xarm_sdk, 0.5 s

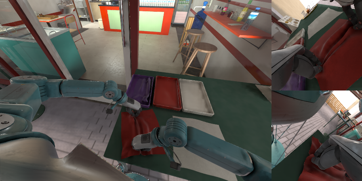R 264 75 15, 0 0 -100, -36 93 -1, 0, tips 15 44 122, 17 58 125, 5 55 124. L 408 192 14, 0 -1 -100, -49 87 -1, 0, tips 17 -45 121, 22 -56 125, 5 -53 122. Base. Head 28 46. Camera 141 38 537, 61 33 -72, 47 -88 0
right.set_servo_cartesian([264.5, 74.7, 14.7, -179.7, 0.1, -158.9])
right.set_gripper_position(0)
right.move_thumb(15.4, 43.7, 121.7)
right.move_index(16.6, 58.2, 124.5)
right.move_middle(4.7, 55.2, 124.4)
left.set_servo_cartesian([408.1, 192.4, 14.3, -179.6, 0.0, -151.0])
left.set_gripper_position(0)
left.move_thumb(16.7, -45.4, 121.0)
left.move_index(22.2, -56.5, 125.0)
left.move_middle(4.9, -53.4, 122.1)
base.move(0.0, 0.0, 0.0)
head.move(28.0, 46.1)

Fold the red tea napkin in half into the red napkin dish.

right.set_servo_cartesian([265.5, 75.2, 17.6, -179.7, 0.2, -158.4])
right.move_thumb(19.2, 66.4, 110.6)
right.move_index(19.6, 38.1, 115.6)
right.move_middle(5.0, 46.3, 119.9)
left.set_servo_cartesian([408.2, 193.8, 15.6, -179.9, 0.2, -151.0])
left.move_thumb(19.1, -66.3, 110.2)
left.move_index(19.7, -36.4, 115.7)
left.move_middle(5.0, -49.9, 120.4)
base.move(-0.1, -0.2, 0.0)
